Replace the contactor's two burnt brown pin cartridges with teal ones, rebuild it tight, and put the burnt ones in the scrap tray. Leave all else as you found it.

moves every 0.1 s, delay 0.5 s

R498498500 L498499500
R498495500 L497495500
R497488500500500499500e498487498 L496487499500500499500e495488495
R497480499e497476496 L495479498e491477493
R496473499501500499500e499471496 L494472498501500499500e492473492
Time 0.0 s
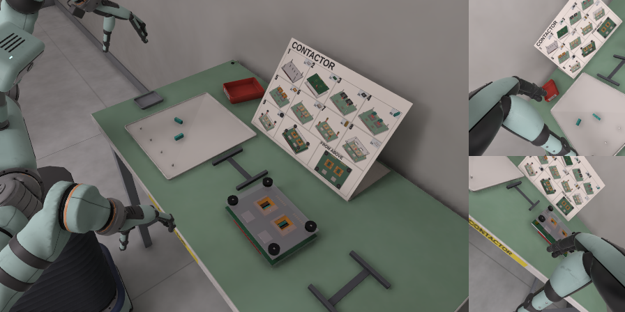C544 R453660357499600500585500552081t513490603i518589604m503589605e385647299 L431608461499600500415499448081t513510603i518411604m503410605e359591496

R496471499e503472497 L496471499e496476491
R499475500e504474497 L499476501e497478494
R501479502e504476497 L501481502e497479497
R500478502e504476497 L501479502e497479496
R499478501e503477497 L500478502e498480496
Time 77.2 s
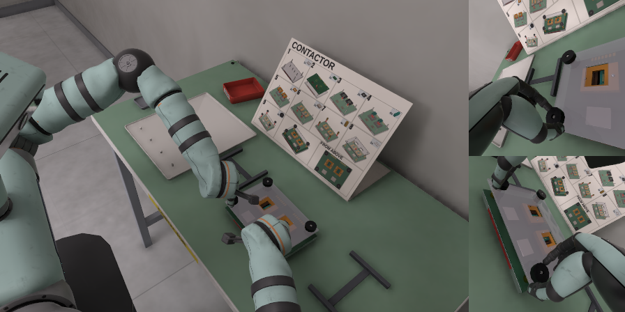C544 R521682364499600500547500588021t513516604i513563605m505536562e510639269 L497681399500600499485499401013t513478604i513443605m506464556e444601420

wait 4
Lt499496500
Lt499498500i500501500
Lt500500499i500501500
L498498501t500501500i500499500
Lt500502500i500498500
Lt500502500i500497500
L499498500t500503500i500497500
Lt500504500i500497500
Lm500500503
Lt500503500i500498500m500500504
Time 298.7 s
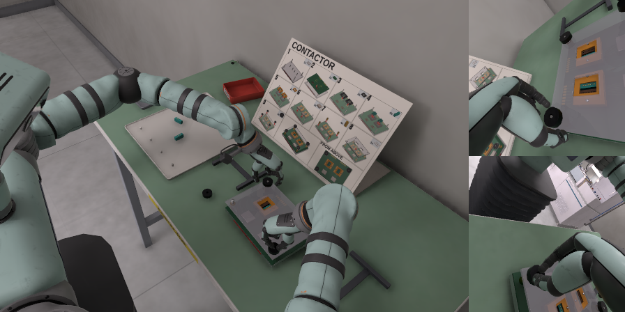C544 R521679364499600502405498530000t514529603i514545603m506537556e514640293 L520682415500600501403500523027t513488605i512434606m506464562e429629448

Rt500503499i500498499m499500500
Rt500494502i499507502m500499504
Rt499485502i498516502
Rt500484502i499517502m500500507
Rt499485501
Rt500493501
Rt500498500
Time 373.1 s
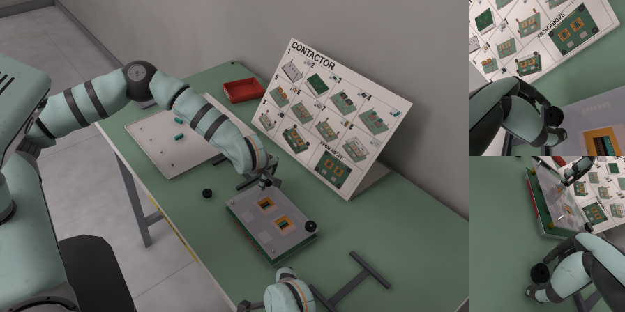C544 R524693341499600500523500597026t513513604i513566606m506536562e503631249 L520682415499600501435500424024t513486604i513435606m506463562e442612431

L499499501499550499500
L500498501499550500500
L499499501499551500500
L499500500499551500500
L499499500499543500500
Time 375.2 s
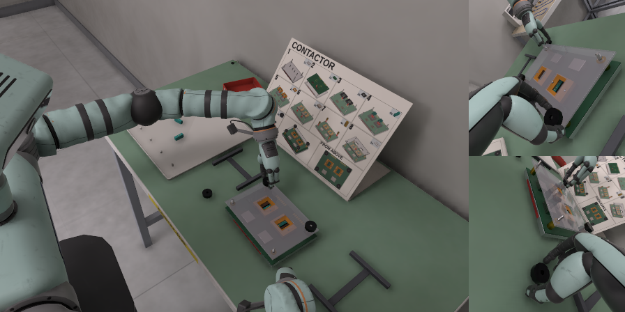C544 R524693341499600500523500597026t513513604i513566606m506536562e503631249 L520682414501600501463500593016t513481604i513442606m506463562e441636435

L498499501500492500500t501488497
L498498501500481500500m500500497e488496516
L498498502500468500500t501488497e480491524
L498498502500457500500t501487497m500500497e478484526
L497498501500451499500
L498499501500450499500m500500498
L498499501499450499500
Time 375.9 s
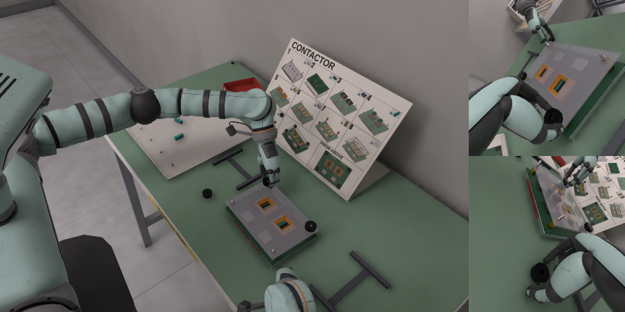C544 R524693341499600500523500597026t513513604i513566606m506536562e503631249 L520682414501600501451499587012t513479604i512445605m506463558e438635439

L497498501499450499500t502488497m500500498
L497498501500449499500
L497499501500449500500
L497498500500449500500t502489497m500499499e524486465
L497498500501449500500e526489458
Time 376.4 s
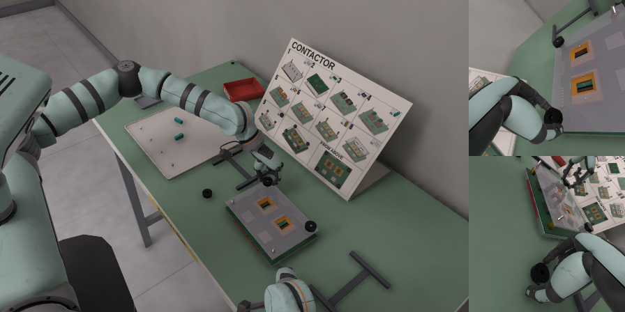C544 R524693341499600500523500597026t513513604i513566606m506536562e502631249 L520682414499600502403499525012t512478604i512444605m506463555e430624447

L497498500502449500500e526496455
L497498500501449500500e525504453
L498498500501457500500
L498498499501468500500
L497498499501481500500
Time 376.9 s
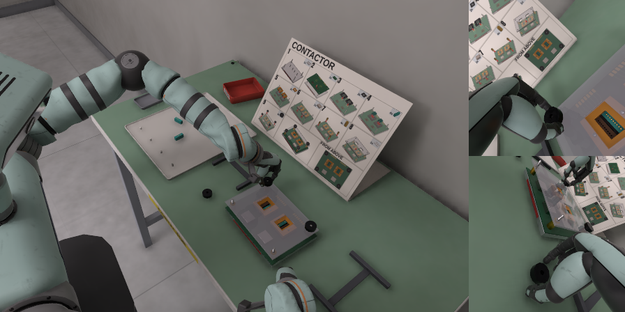C544 R524693341499600500523500597026t513513604i513566606m506536562e502630249 L520682415499600499431499428012t513478604i512444605m506462553e441609431

hold
L497498499500498500500
hold
L498498500
hold
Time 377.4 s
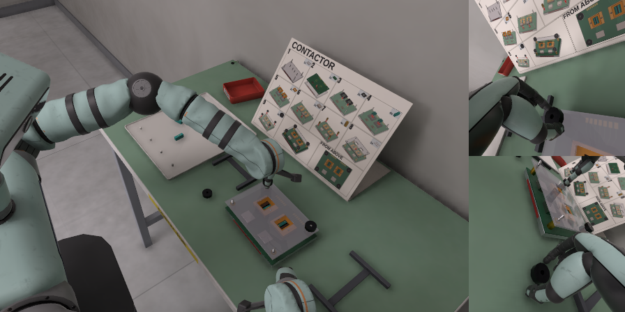C544 R524693341499600500523500597026t513513604i513566606m506536562e503630250 L520682415500600500491500400012t513478604i512445605m506462553e449612414

hold
Lt499488497
hold
L498498500
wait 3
Lt500492498i502510497
Lt500498500i500502500
Lt500501500i500499500
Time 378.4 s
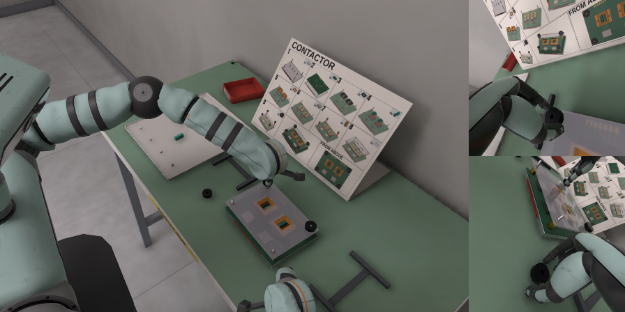C544 R524693341499600500523500597026t513513604i513566606m506536562e502630249 L520682415499600500494500400014t513479604i512444606m506462553e450613412

Lt500501500i500499500
Lt500502500i500498500
Lt500503500i500498500
Lt500507500i500492500m500501502
Lt500505500i500494500m500501505
Lm500502506
Lm499501506
Lm499500505
hold
L498498500500504500500
L498498500500514500500
L498499500500526500500
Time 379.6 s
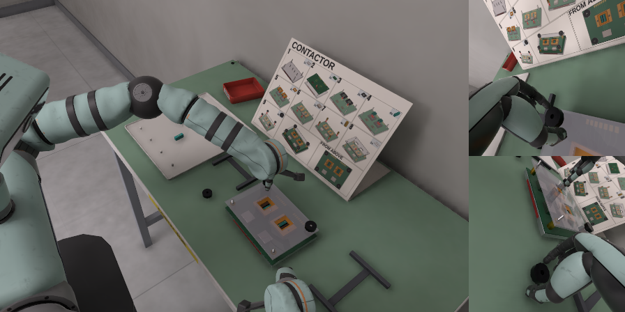C544 R524693341499600500523500597026t513513604i513566606m506536562e502630249 L520681415499600500494500400023t513485604i512436606m506464557e450613412

L498499501500539500500
L497498501499547500500
L498498500499550500500
L499499501500550500500e476509539
L499499501499550500500e477512534
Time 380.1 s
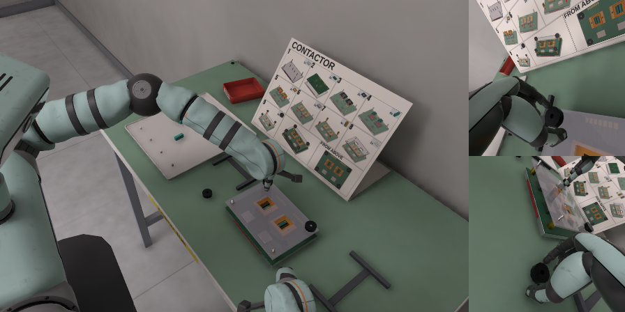C544 R524693341499600500523500597026t513513604i513566606m506536562e502630250 L520681415499600500485500401024t513486604i512435606m505464562e449611415

L498498500499550500500
L498498500499549499500
L499499501499549499500
L500499502499549500500
L499498502499550500500
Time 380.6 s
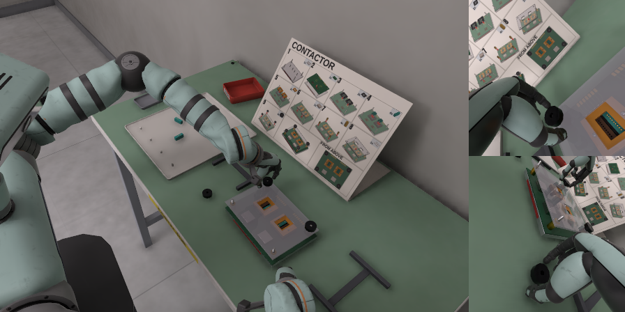C544 R524693341499600500523500597026t513513604i513566606m506536562e502630249 L520682415499600502410499456024t513486604i512435606m505464562e435612439

L499498500499550500500
L499499500499548500500
L498499499499538500500
L497499498499525500500
L497499498500513500500
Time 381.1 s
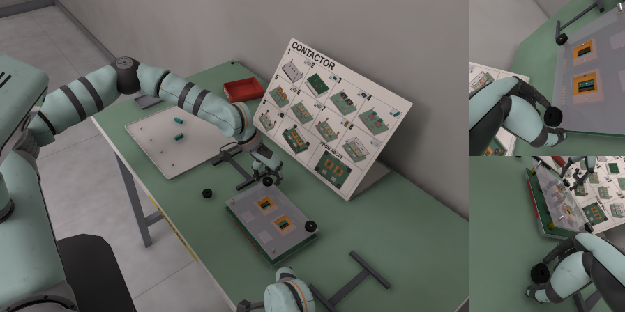C544 R524693341499600500523500597026t513513604i513566606m506536562e502630249 L520682415500600503407499538024t513486604i512435606m505464562e430623447

hold
hold
hold
Lt500497500i500505499
L498498500t500495500i500507499
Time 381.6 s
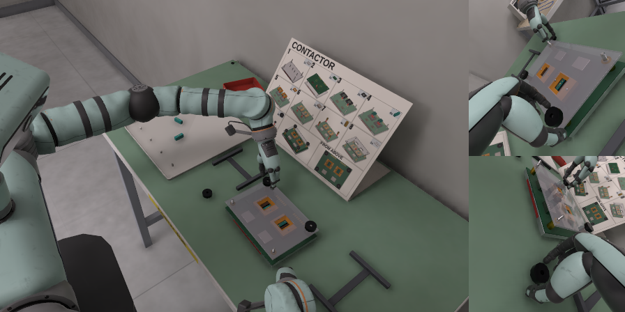C544 R524693341499600500523500597026t513513604i513566606m506536562e502630249 L520681415501600501460500592024t513486604i512435606m505464562e440635436

Li500506500
Lt500496500i500504500
Lt500496500i500504500
Li500505500
Lt500496500i500501500
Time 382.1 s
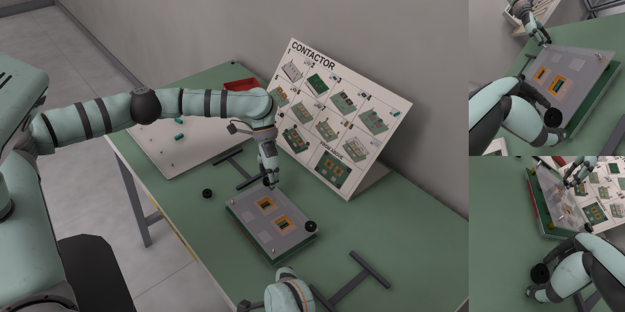C544 R524693341499600500523500597026t513513604i513566606m506536562e502630249 L520682414501600501463500593023t513485604i512436606m505464562e441635434

Lt500498499i501503499
Lt500493498i501509497m500500498
Lt501488497i502514496m500500497
L498498500500497500500t501488497
L498498501500487500500t501488497m500500497
L498498501500475500500
L498498501500462500500m500500497
L498498501500453500500
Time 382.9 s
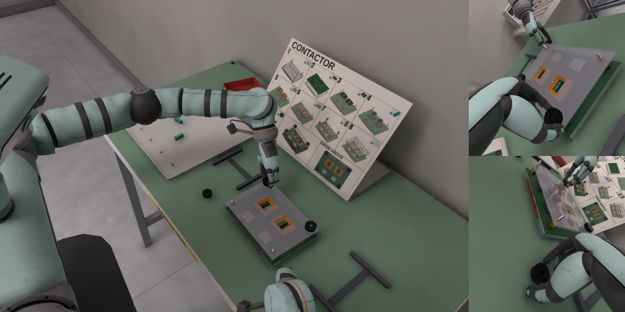C544 R524693341499600500523500597026t513513604i513566606m506536562e502630249 L520681414501600501463499593013t513479604i513443605m505464562e441635434

L498498501499450499500
L498498501499450499500m500500498
L498498501499450499500
L498498501500449499500e512470483
L498498502500449499500m500499498e518477476
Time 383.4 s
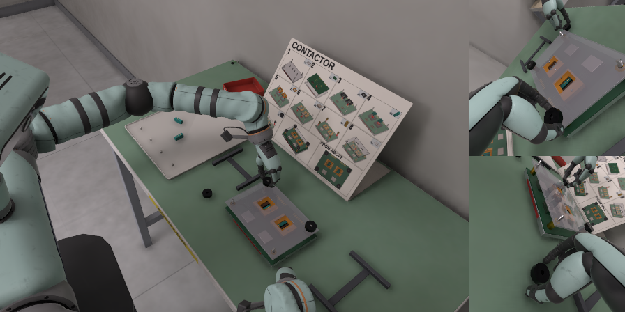C544 R524693341499600500523500597026t513513604i513566606m506536562e502630249 L520681414500600502432498574012t513478604i513444605m505464557e434633443

L498498502501449499500e522484469
L498498501501449500500e525489462
L498499501501449500500e527494457
L498499501501449500500
L498498501501452500500
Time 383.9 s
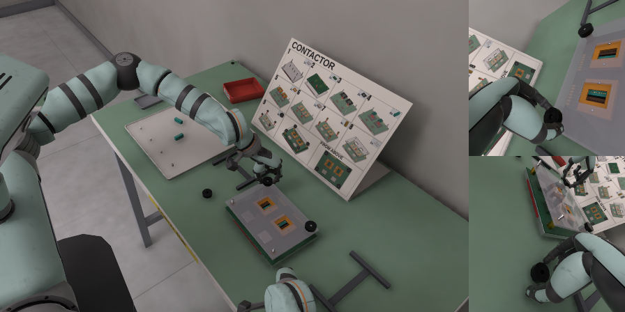C544 R524693341499600500523500597026t513513604i513566606m506536562e502630249 L520681414499600500401499487012t513477604i513443605m505464555e432615443

L498498500501462500500
L497498500501475500500
L497498500501488500500
hold
hold
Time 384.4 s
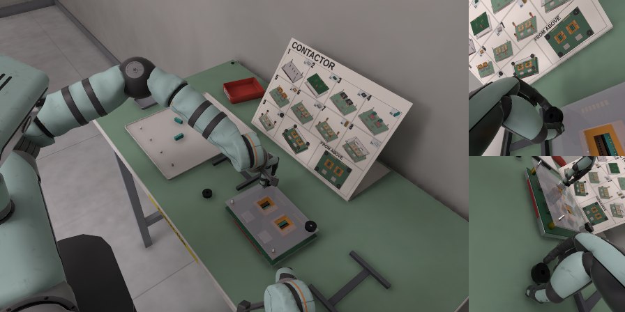C544 R524693341499600500523500597026t513513604i513566606m506536562e503631250 L520682415500600499455499411012t514478604i513444605m505463553e445610424

Lt500492498i500509498
Lt500498500i500503500
Lt500501500i500499500
Lt500501500i501499500
Lt500502500i501498500
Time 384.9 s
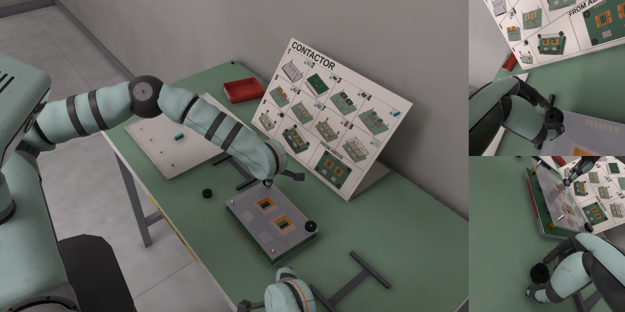C544 R524693341499600500523500597026t513513604i513566606m506536562e502630249 L520681415500600500494500400013t514478604i513444605m505463553e450613413

Lt500502500i500498500
Lt500505500i500495500m500500502
Lt499505500i499495500m500500505
hold
Lm500500505
L498498500500502500500m500500504
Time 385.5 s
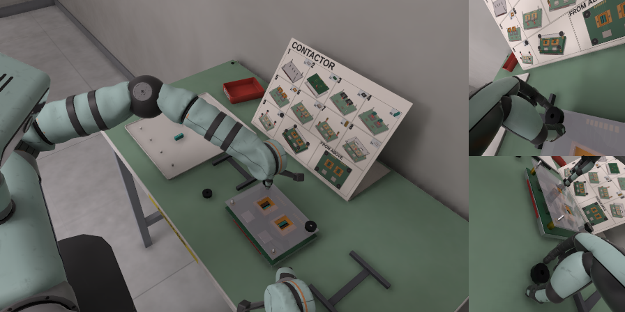C544 R524693341499600500523500597026t513513604i513566606m506536562e502630249 L520681415500600500494500400017t514481604i514441605m505463553e450613413

L498498501500512500500i500499500m500501504
L499498501500525500500
L499499501500538500500
L498499501500546500500
L498498500499550500500e477502542
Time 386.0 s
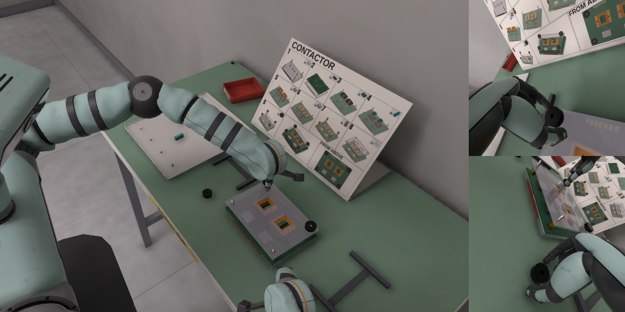C544 R524693341499600500523500597026t513513604i513566606m506536562e502630249 L520681415500600500494500400023t513485604i513436605m505463559e450613413

L498498500499551500500e477508539
L498499501500550500500e477514536
L498499501499550500500e479518530
L499499501499550500500
L499498502499550499500
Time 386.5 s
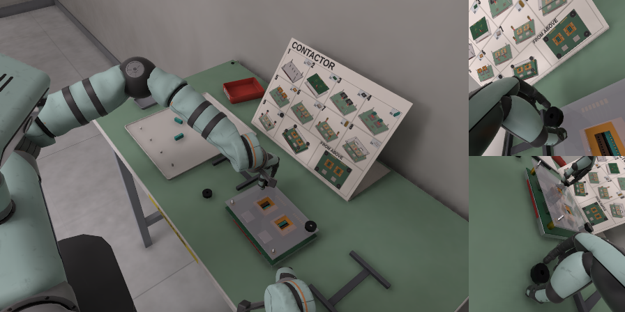C544 R524693341499600500523500597026t513513604i513566606m506536562e503630249 L520681415499600501435500424024t513486604i513435605m505464562e443610427

L499500502499550500500
L500498501499551500500
L499498500499551500500
L498499499499548500500
L498499498499537500500
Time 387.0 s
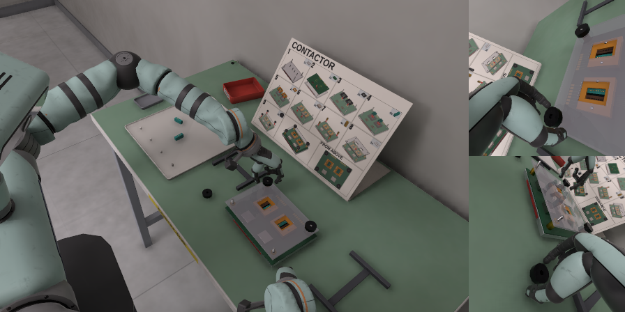C544 R524693341499600500523500597026t513513604i513566606m506536562e502630249 L520681415499600502400499510024t513486604i513435605m505464562e431616444

L497499499499525500500
L497499499500513500500
hold
hold
hold
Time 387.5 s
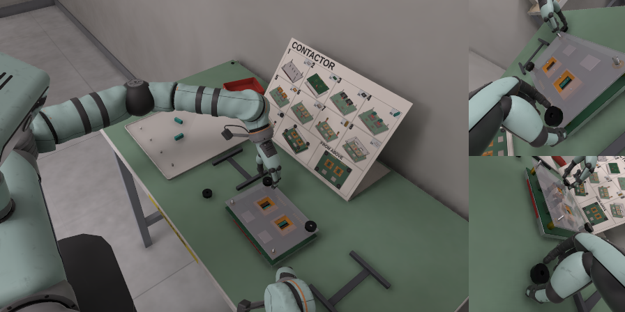C544 R524693341499600500523500597026t513513604i513566606m506536562e502630249 L520681415501600501452500588024t513486604i513435605m505464562e438635438

L498498500t500497500i500504500
Lt500495500i500505500
Li500505500
Lt500496500i500505500
Lt500497500i500505500
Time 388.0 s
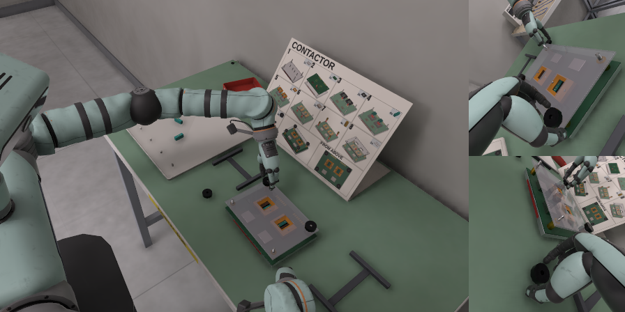C544 R524693341499600500523500597026t513513604i513566606m506536562e502630249 L520682414501600501463500593024t513486604i513435605m505464562e441635434

Lt500497500i500505500
Lt500497500i500501500
Lt500496500
Lt499498500i500506499
Lt500494498i501511497m500500498
Lt501489497i502516496m500500497
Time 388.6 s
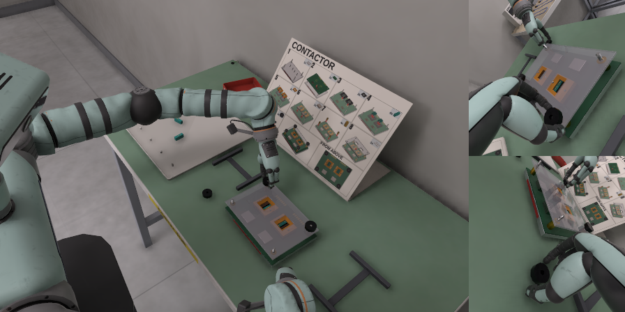C544 R524693341499600500523500597026t513513604i513566606m506536562e502630249 L520681414501600501463499593015t513480604i513442606m505464562e441635434

Lt501488497
L497498501500498500500t501487497i502515496m500500497
L497498501500487500500
L498498501500475500500m500500497
L498498502500462500500
L498499502500453499500
L497499501500450499500t501488497i502515495m500500498
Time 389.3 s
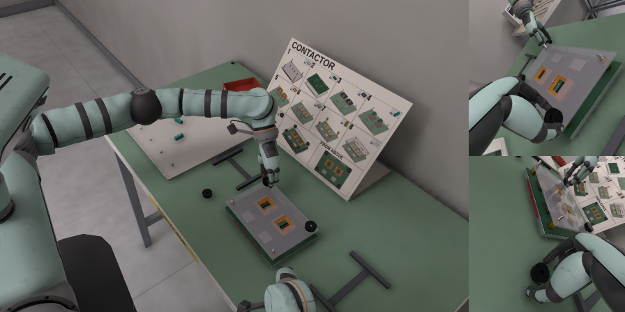C544 R524693341499600500523500597026t513513604i513566606m506536562e502630249 L520681414501600501462499592011t513478604i513444606m505464559e440635435

L497498501499450499500
L497499501499450499500
L497499501499449499500t501489497m500499498e512471483
L497499501500449499500
L497499501501449500500
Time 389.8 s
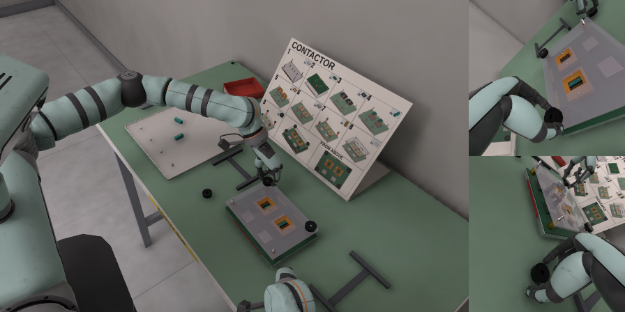C544 R524693341499600500523500597026t513513604i513566606m506536562e502630249 L520681414500600502410499543011t513477604i513444606m505464556e430627447

L497499501501449500500
L497499501501449500500e527493458
L497499501501449500500e526497454
L497498500501452500500
L497498500501462500500
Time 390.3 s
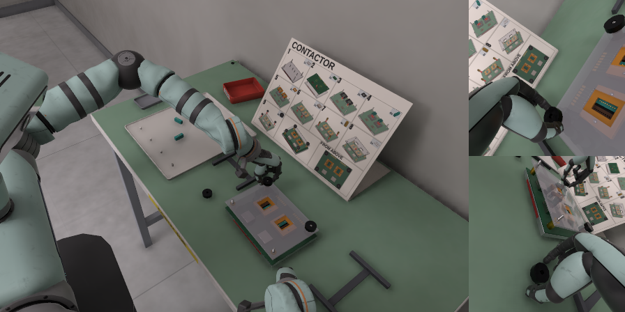C544 R524693341499600500523500597026t513513604i513566606m506536562e502630249 L520681415499600500409499459011t513476604i512443606m505463553e434614441

L497498500501474500500
L497498500501487500500
hold
hold
L497498500500500500500t499491498i502510498
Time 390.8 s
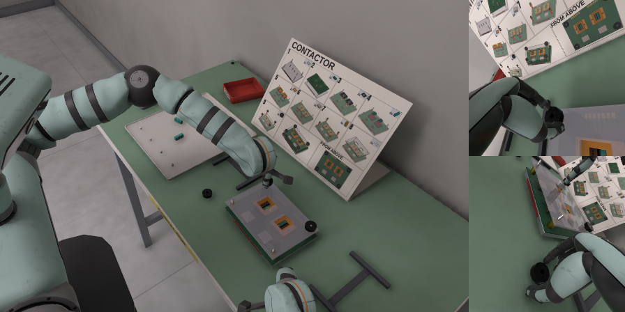C544 R524693341499600500523500597026t513513604i513566606m506536562e503631249 L520681415500600500477499403011t514477604i512444605m505463553e447611420

Lt500498499i501503499
Lt500501500i500499500
Lt500502500
Lt500502500i500499500
L498499500t500502500i500498500
Lt500506500i500493500m500500502
Lt499506500m500500505
hold
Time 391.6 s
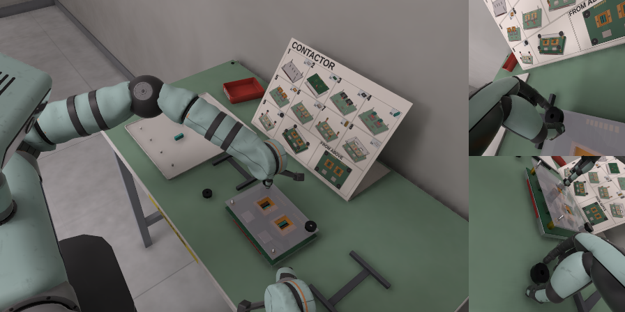C544 R524693341499600500523500597026t513513604i513566606m506536562e502630249 L520681415500600500494500400014t514479604i513443606m505463553e450613413

Lt499502500m500500505
L498498500500502500500m500500505
L498498501500513500500m500501504
L499498501500525500500
L498499501500537500500m500500501
L498499501499546500500
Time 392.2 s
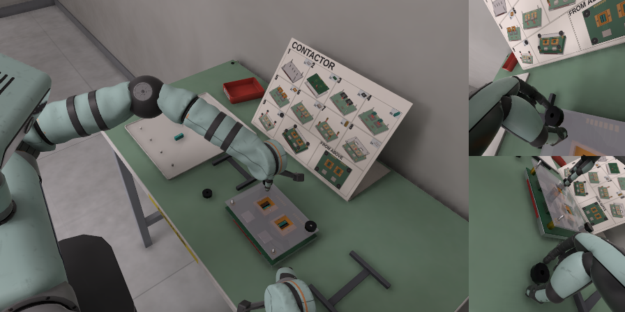C544 R524693341499600500523500597026t513513604i513566606m506536562e503631249 L520681415500600500494500400024t514486604i513435606m505463558e450613413

L498498500499550500500
L498498500499550500500e476508539
L499499500499551500500e477512534
L499498500499551499500e479517529
L498498501499550499500
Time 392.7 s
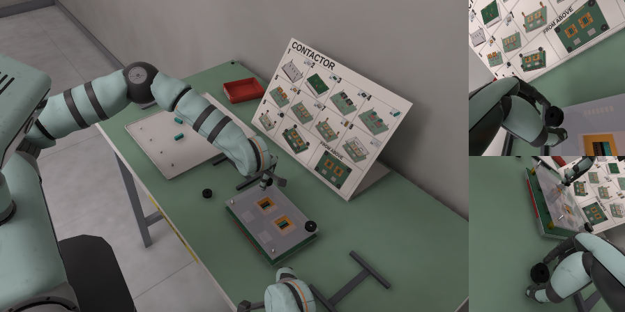C544 R524693341499600500523500597026t513513604i513566606m506536562e503631249 L520682415499600501451500413024t513486604i513435606m505464562e446611423

L498499501499550500500
L499499501499550500500
L500498501499550499500
L500499501499551500500
L499499500499548500500
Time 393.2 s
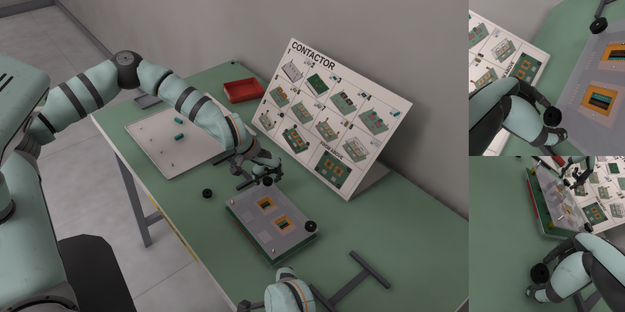C544 R524693341499600500523500597026t513513604i513566606m506536562e502630249 L520681415499600502400499491024t513486604i513435606m505463562e433615443

L498499499499538500500
L497499499499525500500
L497499499500512500500
hold
hold
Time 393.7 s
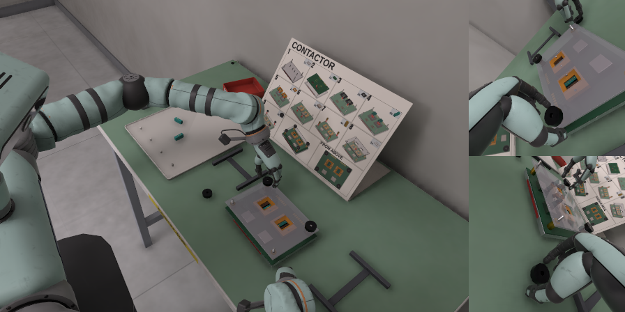C544 R524693341499600500523500597026t513513604i513566606m506536562e502630249 L520681415501600502442499582024t513486604i513435606m505463562e435634441

L498498500500500500500t500497500i500504500
Lt500495500i500506500
Li500506500
Lt500496500i500506500
Lt499496500i500506500
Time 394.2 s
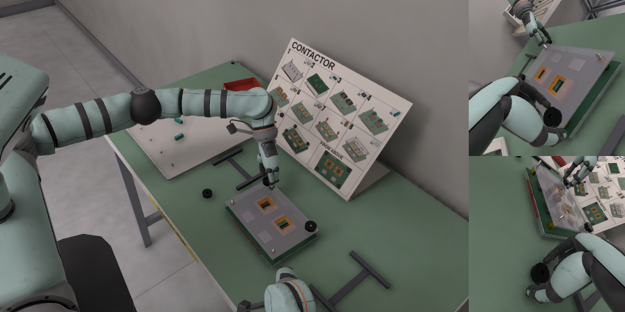C544 R524693341499600500523500597026t513513604i513566606m506536562e502630249 L520681415501600501463500593024t513486604i513435606m505463562e440635435

Li500501499
Lt500496500
Lt500498500i500506499
Lt500494499i501512498m500500499
Lt501490497i502517496m500500497
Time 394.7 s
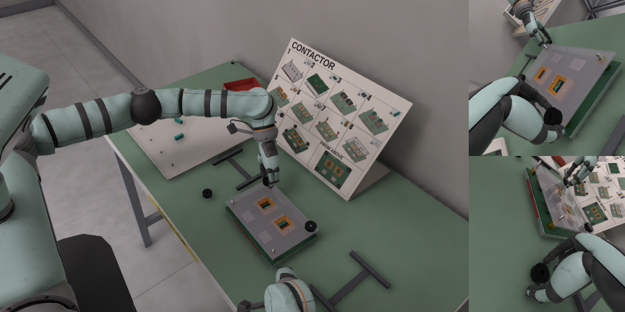C544 R524693341499600500523500597026t513513604i513566606m506536562e502630249 L520681414501600501463500593016t513480604i513442606m505463562e440635434

L498498500500497500500t501488496i502517495
L498498501500487500500m500500497
L498498502500475500500m500500497
L498498502500462500500e478487527
L498498502500453499500t500488497m500500497e479474524
L498498502500450499500
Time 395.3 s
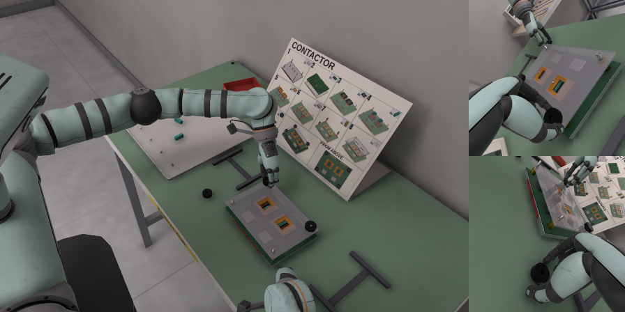C544 R524693341499600500523500597026t513513604i513566606m506536562e502630249 L520681414501600501462500593013t513479604i513444606m505463560e440635434

L497498502499450499500
L497498502499450499500m500500498
L497498502500449500500
L497498502500449500500
L497498502500449499500t499490498m500499499
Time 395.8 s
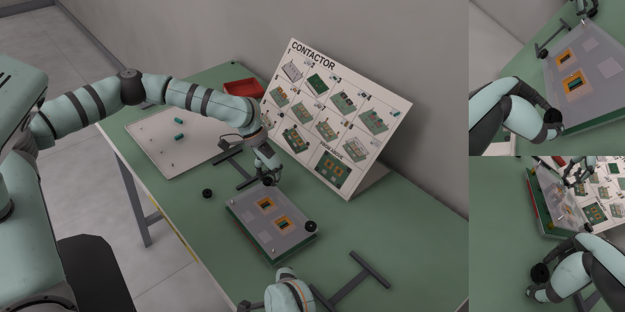C544 R524693341499600500523500597026t513513604i513566606m506536562e502630249 L520681414500600502414499551012t514478604i512444605m505463556e431629446

L497498502501449499500
L497498502501449500500e527493456
L496498501501449500500
L496498501501452500500t497489497m500500499
L496498500501462500500
